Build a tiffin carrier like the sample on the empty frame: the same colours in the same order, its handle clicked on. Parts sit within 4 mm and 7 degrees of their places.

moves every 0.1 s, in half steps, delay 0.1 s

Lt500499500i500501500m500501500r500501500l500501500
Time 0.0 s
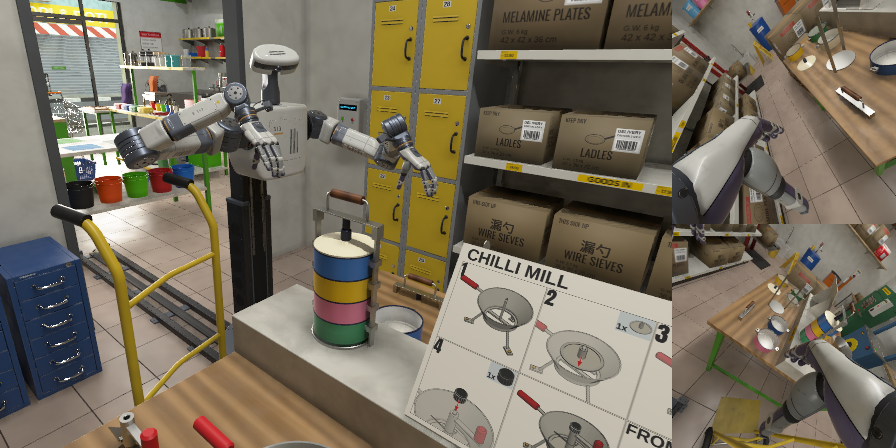C520 R449572558500600500576500435096t515488623i521606624m504606625r487607622l472604602e357559555 L565595595500600500424500565096t515512623i521394624m504394625r487393622l472396602e553584685

R492482491503500493500 L509510512497506503500t500489501i500512501m500512500r500512500l500509505
R481456479507500484500 L522528534493514504500t500488501i500514501r500512500l500508504
R471428469509500476500 L534544556489522506500t500486501i500513500m500512500r500512500
R466410466512500469500 L541554569486526509500t500487500i500512500m500512500r500512500l501511503
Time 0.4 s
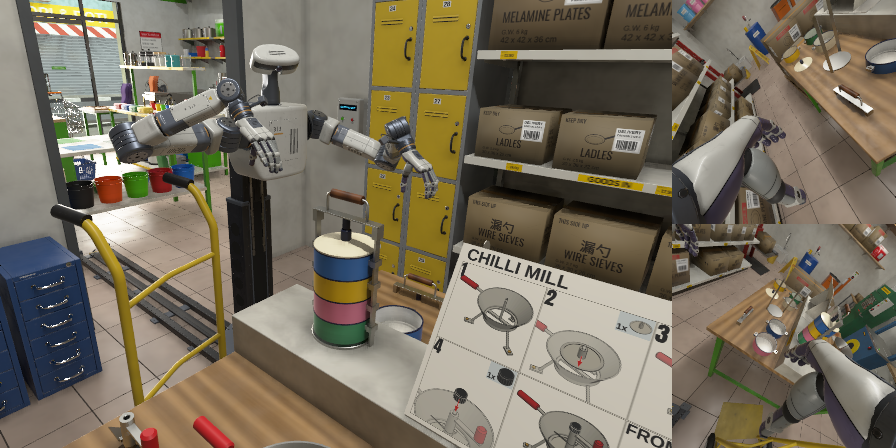C520 R446565555509600504576496436096t515488623i521606624m504606625r487607622l472604602e347552563 L569600601497600496430501571077t515499624i521409625m504406625r487406622l472406607e554589695

R463404463513502465500 L546560572484528510500t500488500i500512500m500512500r500512500l500513502
R465410459513502466500 L548562572484530510500t500488500i500512500m500512500r500512500l500512501
R467420460512502469500 L550562571484530510500t500489500i500512500m500512500r500512500l500507499
R474436467509500476500 L550562571482530512500t500490500i500512500m500512500r500512500l500508499
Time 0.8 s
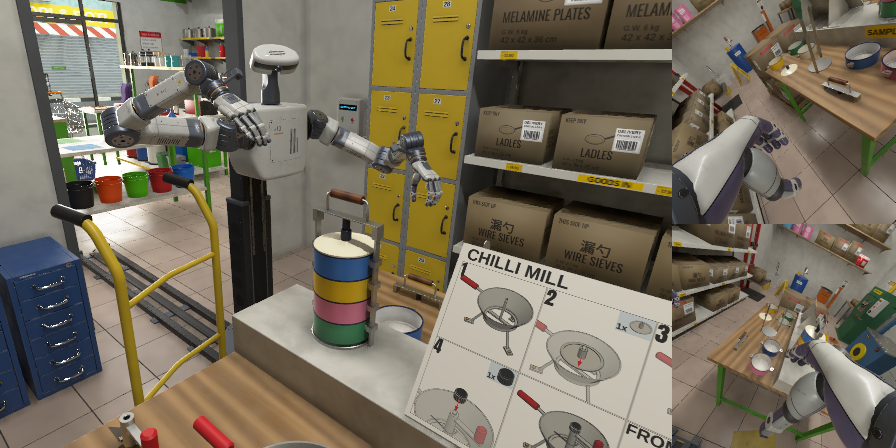C520 R441547548530595511574485434096t515488623i521606624m504606625r487607622l472604602e338547573 L577611613490599487444505583050t515486625i521422625m504420625r488419622l473420610e553595712

R484458481507500484500 L548560570482530512500t500491500i500512500m500512500r500512500l500510500
R492482493 L548558570484528510500t500491500i500512500m500512500r500512500l500511500
L541552559487524507500t500490500i500511500m500512500r500512500l500512500
L535544548489520506500t500489500i500506500m500506500r500506500l500508500
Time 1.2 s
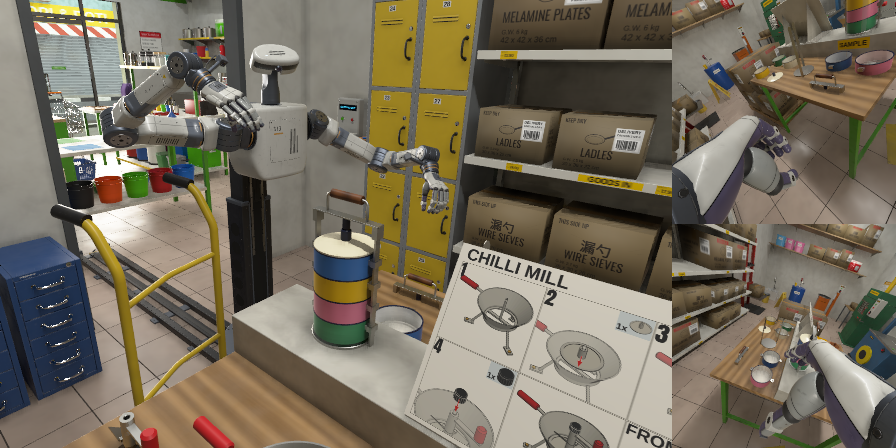C520 R438540545539591515572480434096t515488623i521606624m504606625r487607622l472604602e336547576 L588624629478595479463512592020t515473625i521439626m504437626r487437622l473434609e549599730

L520528528493514504500t500493500i500503500m500505500r500505500l500505500
L509512512t501492497i500506498m500504498l500503500
Lt500497500i500501500m500503500
R500500500 Lt500492498i500504499m500502499
